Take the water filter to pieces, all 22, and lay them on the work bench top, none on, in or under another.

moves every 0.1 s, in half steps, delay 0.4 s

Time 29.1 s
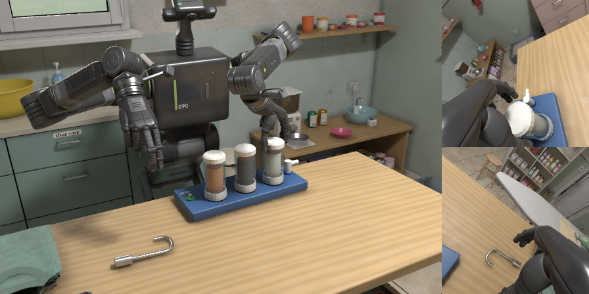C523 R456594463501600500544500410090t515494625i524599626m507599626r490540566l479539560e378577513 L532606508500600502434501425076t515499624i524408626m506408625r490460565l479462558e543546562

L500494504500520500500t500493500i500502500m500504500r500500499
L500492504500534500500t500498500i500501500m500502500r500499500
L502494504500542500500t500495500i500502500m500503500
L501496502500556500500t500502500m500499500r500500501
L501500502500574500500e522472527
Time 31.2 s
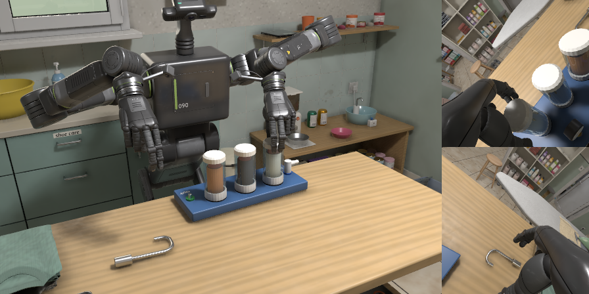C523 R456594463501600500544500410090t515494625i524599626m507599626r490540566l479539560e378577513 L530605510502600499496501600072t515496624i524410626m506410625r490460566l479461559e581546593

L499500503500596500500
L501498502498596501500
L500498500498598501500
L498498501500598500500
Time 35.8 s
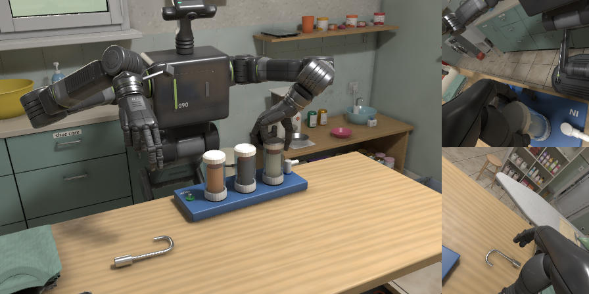C523 R456593463501600500544500410090t515494625i524599626m507599626r490540566l479539560e378576513 L531608510498600500598502479050t515489625i524425626m506424625r490460558l479460553e574571572

L503494501498460501500r500499499
L503494501500462500500
L503494501499462498500
L503494501499462498500
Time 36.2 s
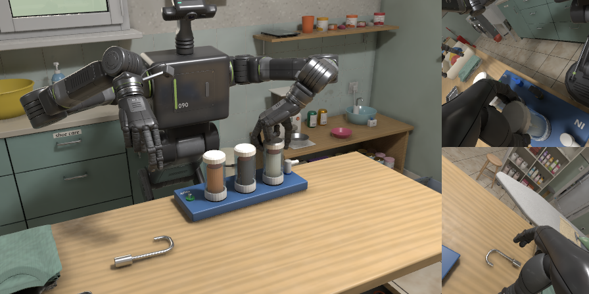C523 R456594463501600500544500410090t515494625i524599626m507599626r490540566l479539560e378577513 L531607510498600500600502506050t515489625i524425626m506424625r490459557l478459551e579571578

L504494500497460499500e517482527
L505494502498462501500
L505494502500462500500
L505492502500462500500
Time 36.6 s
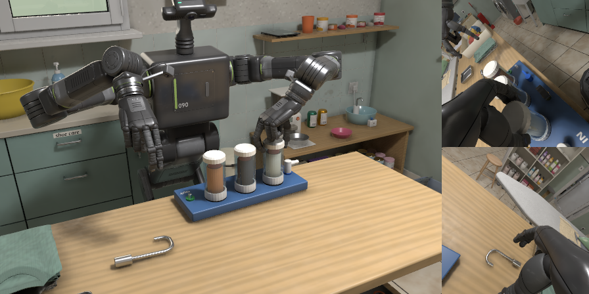C523 R456594463501600500543500410090t515494625i524599626m507599626r490540566l479539560e378576513 L531607510499600499595502532050t515489625i524425626m506424625r490458556l478459551e583570583

L505492502499460498500
L506492503499460498500
L506492503499462498500e503470519
L508492502500462500500
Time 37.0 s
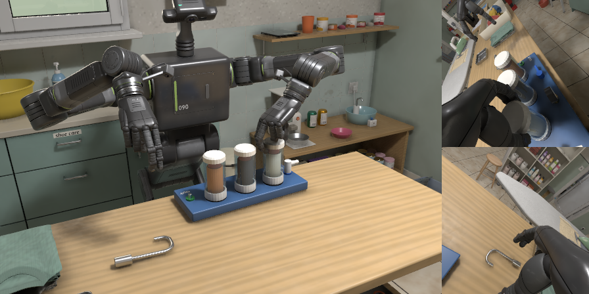C523 R456594463501600500543500410090t515494625i524599626m507599626r490540566l479539560e378578513 L530607509499600499583502556050t515489625i524425626m506423625r490458556l478459551e586567588

L508492502500462500500
L505492502499460498500
L505492502499464498500t501479497i498514497r500499499
L505492502499478498500
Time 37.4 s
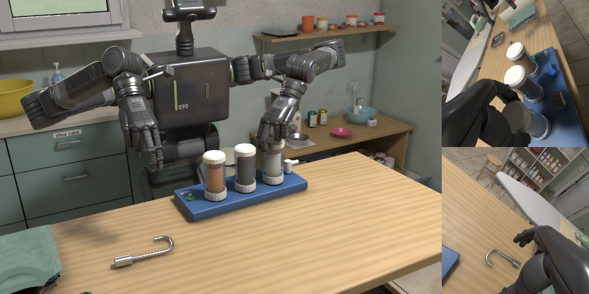C523 R456594463501600500544500410090t515494625i524599626m507599626r490540566l479539560e378577513 L530607509499600499565502576050t516488625i524424626m506423625r490458556l478459551e587563592

hold
hold
L504492503499486498500e494482501
L503492501499470498500
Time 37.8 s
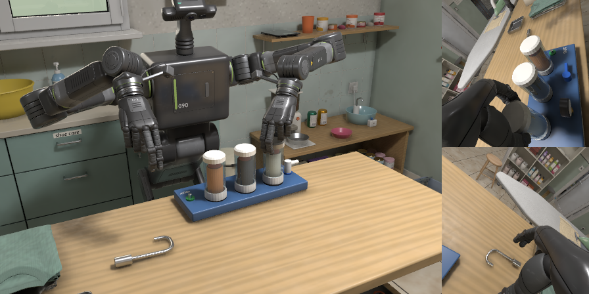C523 R456594463501600500543500410090t515494625i524599626m507599626r490540566l479539560e378577513 L530607509499600498544502590050t516488625i525424626m506423625r490457556l478459551e587558594

L504492503499462498500
L504492503500462500500
L504492503500462500500
L504492503499462498500e480470493
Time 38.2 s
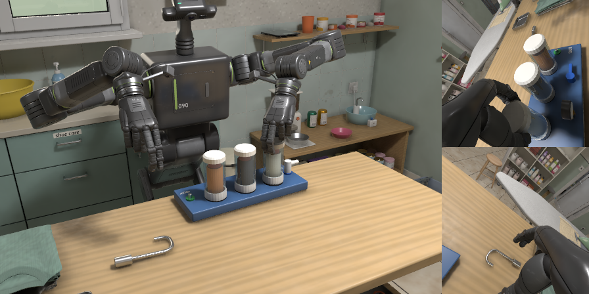C523 R456594463501600500544500410090t515494625i524599626m507599626r490540566l479539560e378577513 L530607509500600498537502593050t516488625i525424626m506423625r490457556l478459551e587556595

L504492503499462498500
L505490504501462497500t499478496
L505490504500462500500
L503492505500464500500
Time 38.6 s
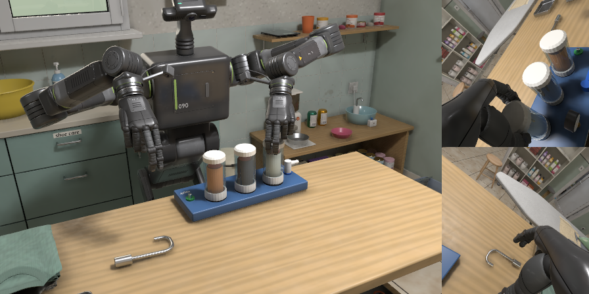C523 R456594463501600500544500410090t515494625i524599626m507599626r490540566l479539560e378577513 L530607508500600498512502599050t516488625i524424626m506423625r490457556l478459551e584551594

L503492505500462500500
L505492504502462499500e473474480
L505490504502462499500
L503490505499462498500
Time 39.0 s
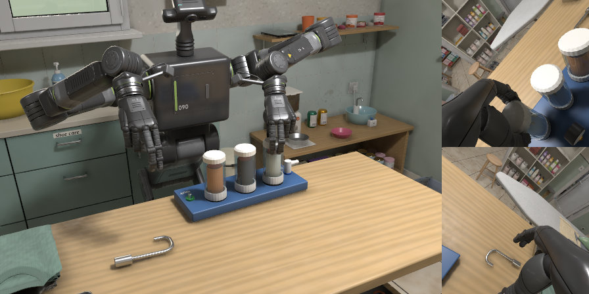C523 R456594463501600500543500410090t515494625i524599626m507599626r490540566l479539560e378577513 L530607508500600498486502599050t515488625i524424626m506423625r490457556l478459551e581547592

L503492505499462498500
L503490505502462499500
L503492505502464499500
L503492505500462500500
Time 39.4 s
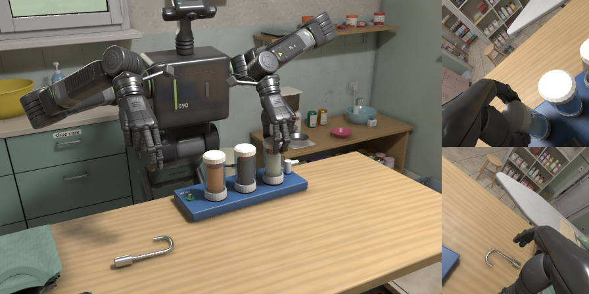C523 R456594463501600500544500410090t515494625i524599626m507599626r490540566l479539560e378577513 L530607508501600499461501592050t515488625i525424626m506423625r490457556l478459551e576542589

L503490505500462500500e466484480
L501490506502464499500
L501490506502478499500
hold
